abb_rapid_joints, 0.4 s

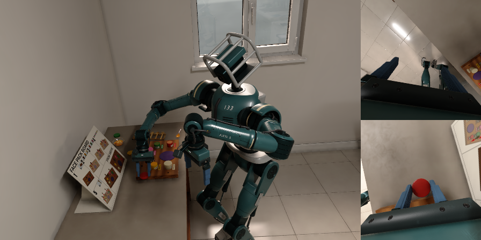R joints 64 45 -73 96 -105 64 -9, 528 -150 77, 25 36 -90, 83 -56 1, 45. L joints 116 52 -93 88 106 -108 39, 470 299 351, 0 0 -100, 0 -100 0, 110. Torso joints 375. Base. Camera 892 992 1017, -42 -77 -47, -85 51 -9
T_ROB_R: MoveAbsJ [63.8,44.9,-73.1,95.7,-105.0,64.0,-8.6], vmax, fine, tool0;
T_ROB_R: g_MoveTo 45.1;
T_ROB_L: MoveAbsJ [116.3,51.9,-93.0,88.3,106.2,-108.1,38.5], vmax, fine, tool0;
T_ROB_L: g_MoveTo 110.0;
Set_torso [374.6];
Set_base [0.0,0.0,0.0];

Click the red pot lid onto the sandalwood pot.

T_ROB_R: MoveAbsJ [59.8,62.4,-70.1,107.3,-88.3,66.5,-40.7], vmax, fine, tool0;
T_ROB_R: g_MoveTo 34.5;
T_ROB_L: MoveAbsJ [116.4,51.9,-93.0,88.4,106.2,-108.1,38.6], vmax, fine, tool0;
